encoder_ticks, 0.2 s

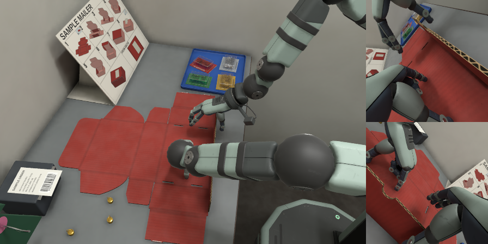R joints 127 -8 18 108 17 25 9, 551 -81 827, 13 2 -99, 99 9 13, 81, tips 13 -8 103, 17 89 104, 3 90 105, -10 90 102. L joints 98 6 25 57 -14 -36 -74, 593 33 773, 0 -1 -100, -17 98 -1, 54, tips 15 7 103, 13 -83 105, 5 -36 62, -8 -34 56. Torso joints 669. Base. Camera 507 538 1504, 13 -67 -73, -98 -21 2
3493,1957,2250,3274,2236,2334,2153,81,13,-8,103,17,89,104,3,90,105,-10,90,102,3168,2111,2338,2699,1887,1641,1206,54,15,7,103,13,-83,105,5,-36,62,-8,-34,56,669,0,0,2048

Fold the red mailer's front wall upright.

3493,1957,2250,3280,2237,2343,2155,81,13,-10,104,17,89,104,3,90,105,-10,90,102,3162,2109,2335,2696,1892,1640,1207,51,17,7,103,14,-77,107,5,-36,62,-8,-34,56,669,0,0,2048
